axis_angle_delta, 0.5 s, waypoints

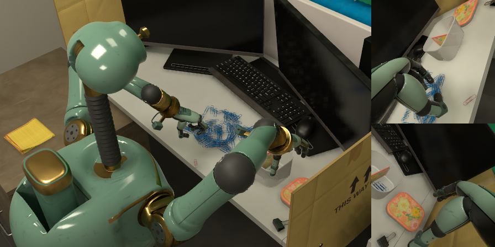R 425 -187 972, 0 0 -100, 100 0 0, 81, tips 13 -10 103, 18 89 104, 3 89 105. L 388 144 857, 4 -2 -100, -86 51 -5, 12, tips 14 -22 91, 15 -57 92, 5 -37 62. Camera -259 -736 1888, 43 61 -67, 77 -63 -8

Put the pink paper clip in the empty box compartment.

right position: 0.0 0.0 0.0
left position: 0.0 -0.2 -5.6; rotation: -0.24 -0.16 -0.96 2.4; gripper: 0.8; thumb: 0.0 -0.3 -0.2; index: 0.0 0.6 -0.2; middle: 0.1 0.0 0.0
